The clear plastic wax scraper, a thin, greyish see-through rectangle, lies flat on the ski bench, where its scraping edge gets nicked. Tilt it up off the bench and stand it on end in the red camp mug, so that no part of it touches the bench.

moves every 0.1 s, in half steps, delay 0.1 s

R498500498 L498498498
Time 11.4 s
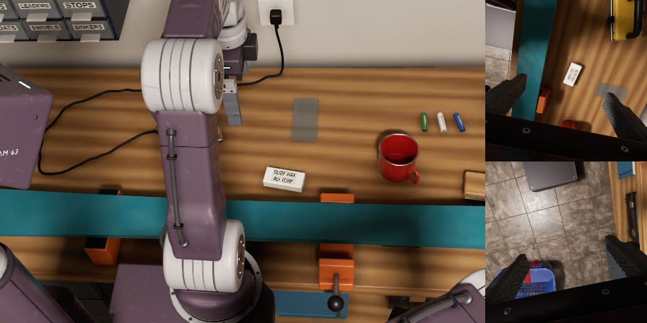C555 R548737314500600500510500600110e495653282 L477727442500600500510500599110e469643380

L505510505502492498500
L513530515504480499494
R500498498 L522544525504470499500
L525552529505464497497
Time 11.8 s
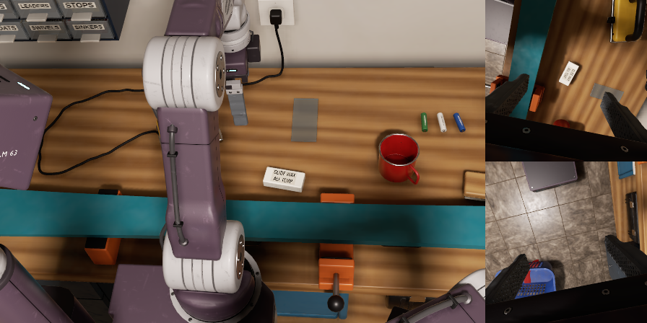C555 R548737313500600500510500600110e495653283 L479733445500600502497498600104e470645384

L526556532507464495500
L525556529509464496497
L525554529509462496500
L525554529507462495497
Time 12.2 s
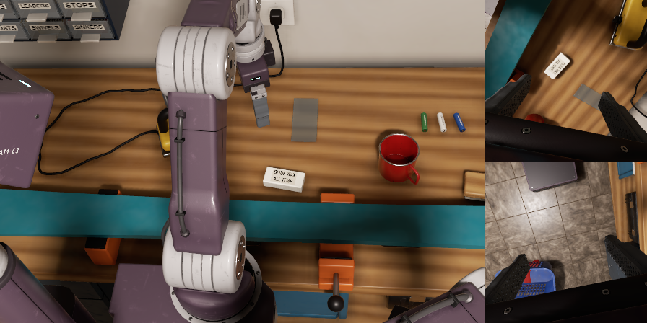C555 R548737314500600500510500599110e495653282 L485746452502600507469494595098e473649391

L525556529507462495500
L525556529509462496497
L525556529509462496500
L523556529507464493497
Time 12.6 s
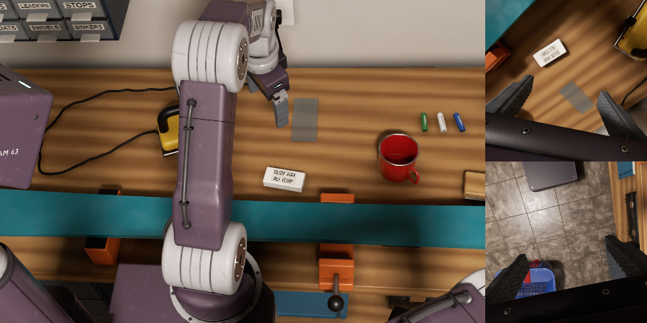C555 R548737314500600500510500599110e495653282 L490758459502599512444491582092e477655399

L523556529509464494500
L523556529509462494496
L523558527509462494500
L523558529507464493497
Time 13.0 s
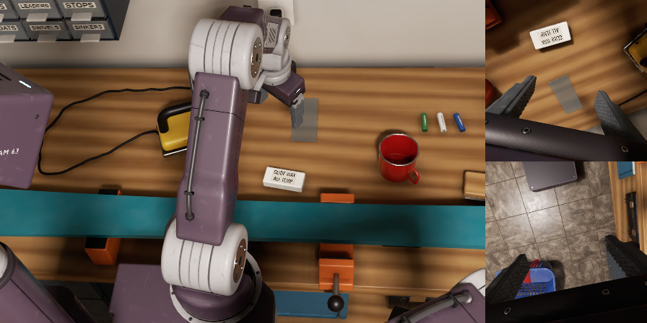C555 R548737314500600500510500599110e495653282 L495771465502598518423490563085e481663406

L523560527508464491500
L521562529510464492500
L521564529510464490500
L521566527508464489500
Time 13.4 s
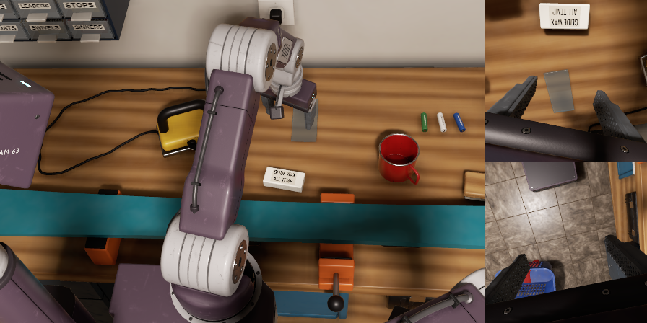C555 R548737314500600500510500599110e495653282 L500785471502597523409492540082e485673413

L521572529508464489500
L520580531511466488500
L515576526508472489500
L510562520508480491500
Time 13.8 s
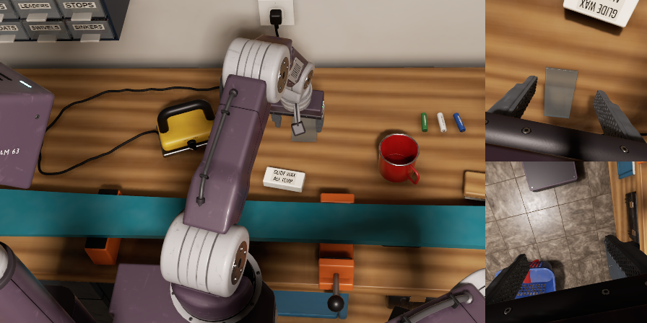C555 R548737314500600500510500599110e495653282 L505802478503596528401498516082e489688419

L505538513505488495500
L501514504
hold
hold
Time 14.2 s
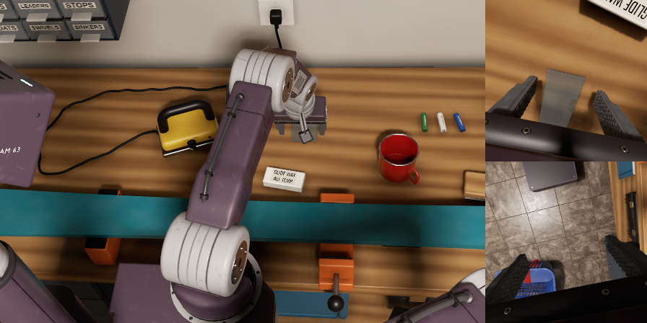C555 R548737314500600500510500599110e495653282 L505807479503595530401500510082e490693420

hold
hold
hold
L498496498
hold
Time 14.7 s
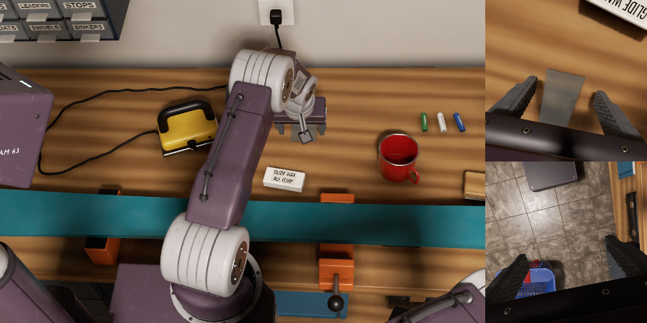C555 R548737314500600500510500599110e495653282 L505807480503595530401500511082e490693420

hold
L498500498
L500508502
L501518504
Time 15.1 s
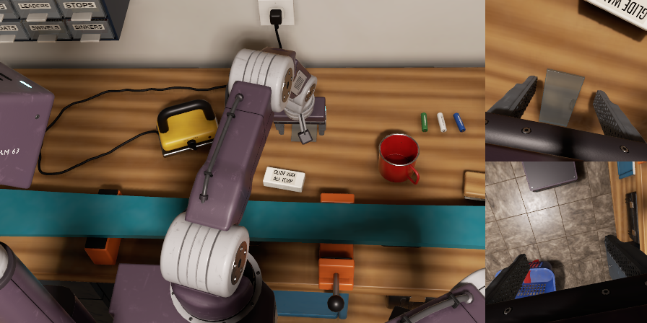C555 R548737313500600500510500599110e495653282 L505808480503595530401500511082e490694420

L503522507
L503524507
L503522507
L503520507
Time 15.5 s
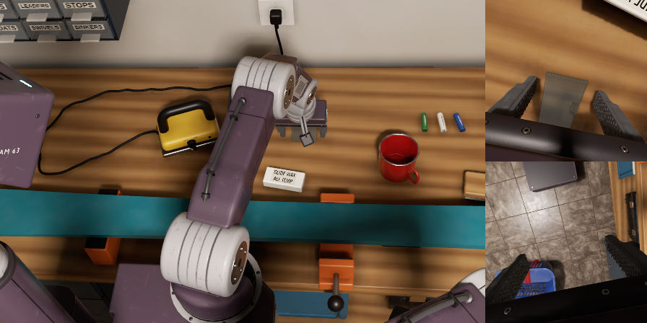C555 R548737314500600500510500599110e495653282 L506813482503595530401500511082e490700421

L501514504
L500506502
hold
L500506500
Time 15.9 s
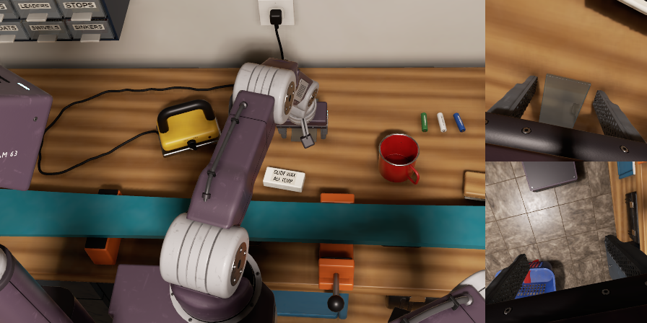C555 R548737313500600500510500599110e495653282 L507815482503595530401500511082e490702421

hold
hold
L500506500500498500460
L500506500500498500460
L500506500502500500460
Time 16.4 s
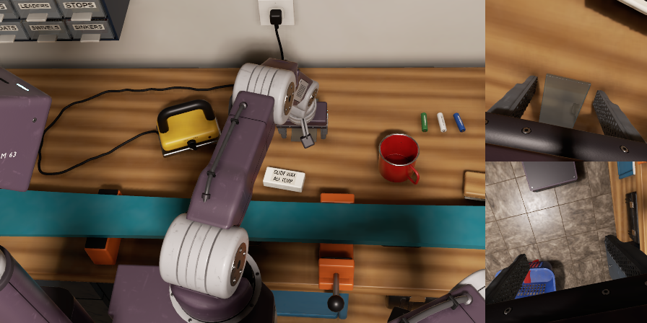C555 R548737313500600500510500599110e495653283 L507815482503595530401500510078e490703421

L498506502502500500460
L500506502500500500490
L500506500500500500490
L500506500500500500490
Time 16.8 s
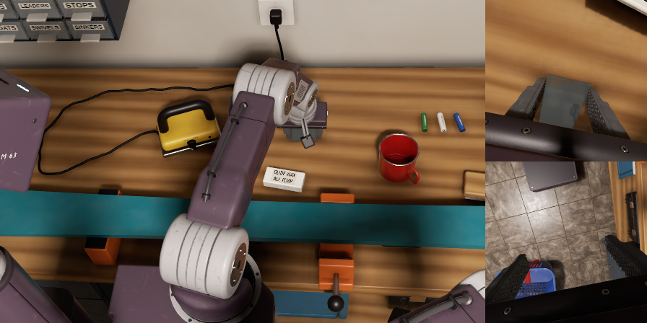C555 R548737313500600500510500599110e495653283 L507815482503595530401500510058e490703421

hold
hold
hold
hold
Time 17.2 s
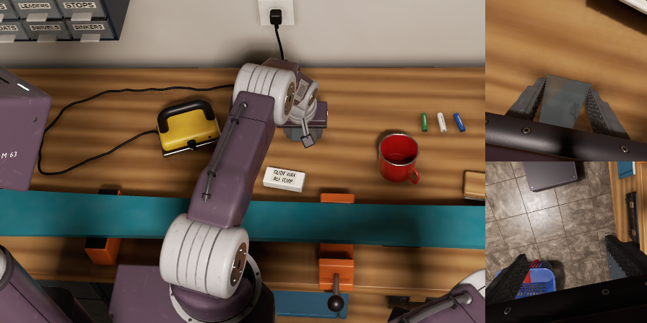C555 R548737313500600500510500600110e495653283 L507815482503595530401500510058e490703421

L498494500494500501500
L496482499485500503500
L496468497475498503500
L499460494469496500500
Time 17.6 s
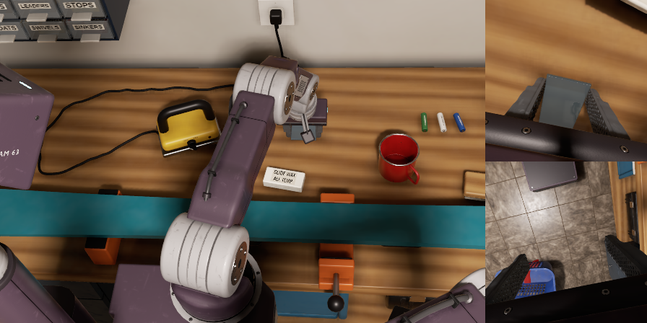C555 R548737314500600500510500600110e495653283 L506813483502597523401499510058e489704422

L508454481469492494500
L514452470472486488500
L519454465475480485500
L521458466477476483500
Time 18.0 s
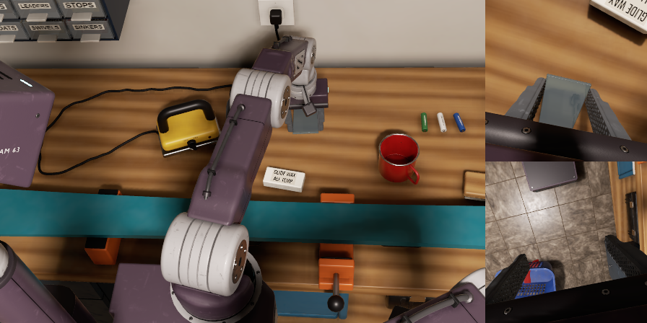C555 R548737314500600500510500599110e495653282 L509804479506600502400506502058e487707423

L521460466477476483500
L523462466477476483500
L525464468479474482500
L525464468479474482500
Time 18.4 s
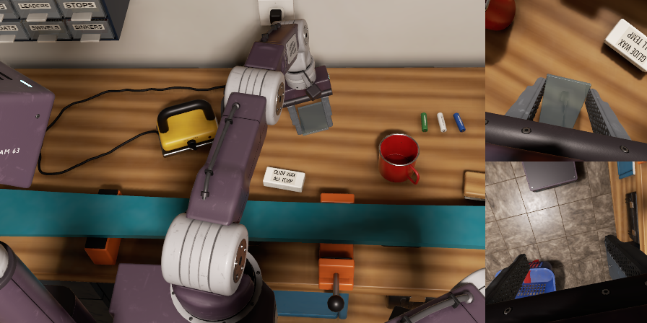C555 R548737314500600500510500599110e495653282 L514796472519597488403517482058e485705423

L524464470479474482500
L524464472479474483500
L526466475477476483500
L526466475477476483500
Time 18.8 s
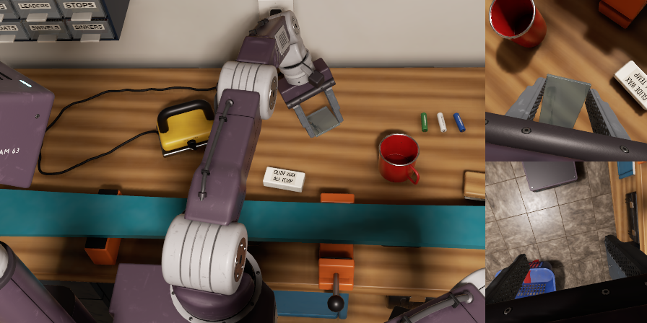C555 R548737314500600500510500599110e495653282 L520788467534591479411524461058e482703424

L525468477477476481500
L527466479479476482500
L527466479477476483500
L526464481477476483500
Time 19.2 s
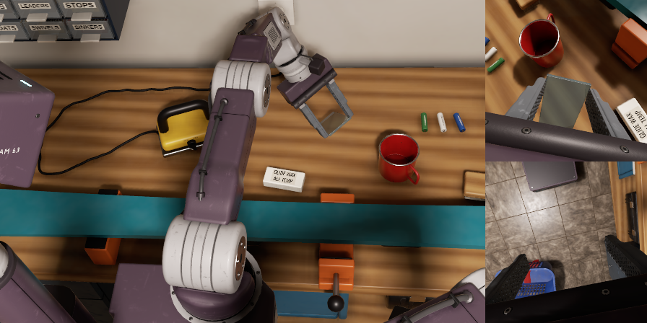C555 R548737314500600500510500599110e495653282 L526782463550582472423527442058e480701424

L526466483477478483500
L527466485477478483500
L527466485477478483500
L529466487477476483500
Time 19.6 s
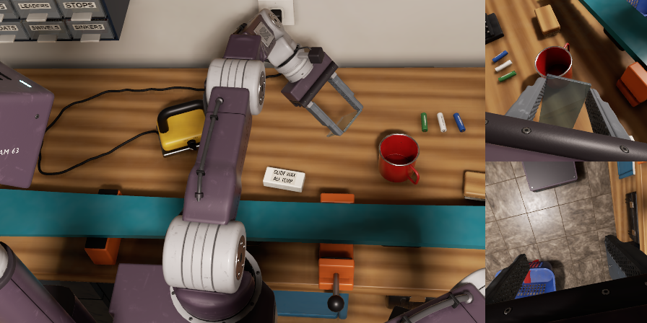C555 R548737314500600500510500599110e495653282 L532775460564570468438523425058e478700424

L529466487475478483500
L529466487475478483500
L531466490475478483500
L532468492477478483500
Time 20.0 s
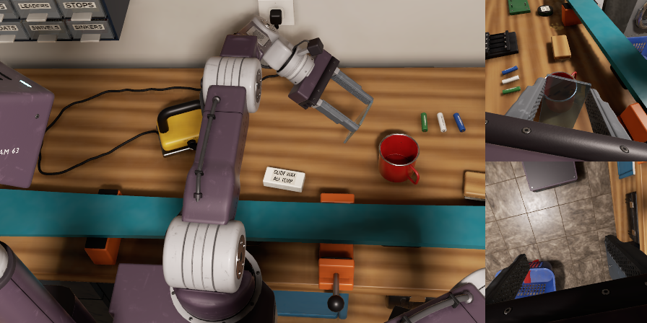C555 R548737314500600500510500599110e495653282 L539768458577555469454515412058e477698424

L536470491477480483500
L539472489477480483500
L539478489480484486500
L535486491486488491500
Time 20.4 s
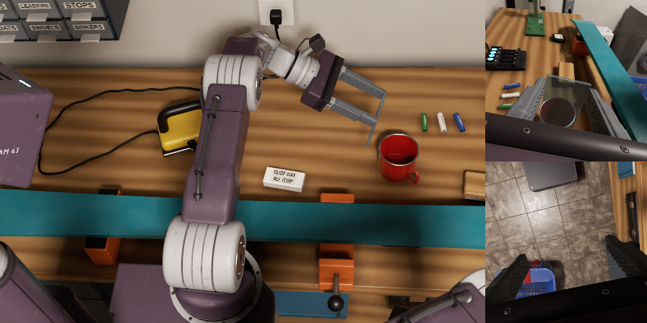C555 R548737314500600500510500599110e495653282 L547762457587540473469504405058e479697424

L520492492493494494500
L505496495
hold
hold
